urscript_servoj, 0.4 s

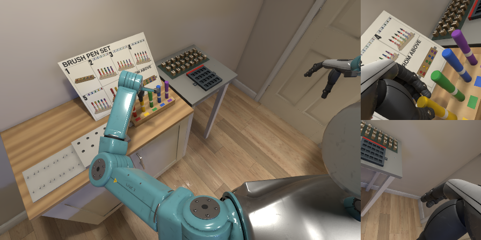R joints 69 49 -26 116 59 -110 39, 484 -296 302, 0 0 -100, 100 0 0, 96, tips 15 -12 123, 21 106 124, 4 106 125. L joints 54 49 -29 87 46 -76 21, 597 400 146, 3 1 -100, -100 -9 -3, 15, tips 15 -31 124, 24 -60 125, 6 -63 125. Torso joints 341. Base. Camera 53 309 742, 56 -11 -82, -10 -99 6
servoj([1.2125, 0.8617, -0.4578, 2.0289, 1.0359, -1.9247, 0.6856]) # right
rq_move(0) # right
set_thumb([0.015, -0.012, 0.123]) # right
set_index([0.021, 0.106, 0.124]) # right
set_middle([0.004, 0.106, 0.125]) # right
servoj([0.9433, 0.8618, -0.5136, 1.5162, 0.8075, -1.3305, 0.3708]) # left
rq_move(215) # left
set_thumb([0.015, -0.031, 0.124]) # left
set_index([0.024, -0.060, 0.125]) # left
set_middle([0.006, -0.063, 0.125]) # left
set_torso([0.341])
set_base([0.000, 0.000, 0.0000])

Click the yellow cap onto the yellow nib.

servoj([1.2121, 0.8624, -0.4569, 2.0304, 1.0366, -1.9251, 0.6864]) # right
servoj([0.9681, 0.8874, -0.4956, 1.5466, 0.8364, -1.3794, 0.3681]) # left
rq_move(181) # left
set_thumb([0.015, -0.025, 0.124]) # left
set_index([0.024, -0.068, 0.125]) # left
set_middle([0.006, -0.069, 0.125]) # left
set_base([0.000, 0.000, -0.0002])
